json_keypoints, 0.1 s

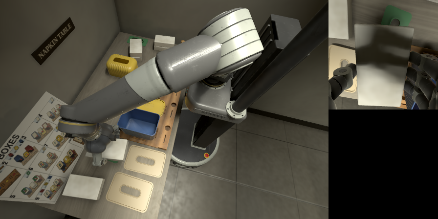R 443 448 190, 0 1 -100, 18 -98 -1, 85, tips 0 -58 176, 30 51 178, 0 51 178, -30 50 178. Base. Camera 204 553 836, 7 -48 -88, -96 -26 7
{"arm": {"points": [442.8, 446.9, 309.7, 433.7, 500.1, 190.2, 452.9, 396.4, 189.1], "thumb": [0.0, -58.2, 176.0], "index": [30.3, 51.0, 178.4], "middle": [0.0, 50.6, 178.3], "ring": [-30.3, 50.1, 177.9]}, "base": [0.0, 0.0, 0.000]}

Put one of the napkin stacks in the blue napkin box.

{"arm": {"points": [425.4, 403.4, 318.5, 418.3, 448.6, 198.7, 432.3, 359.1, 198.3], "thumb": [0.0, -47.5, 175.9], "index": [30.3, 46.2, 178.3], "middle": [0.0, 44.9, 178.2], "ring": [-30.3, 44.7, 177.8]}}
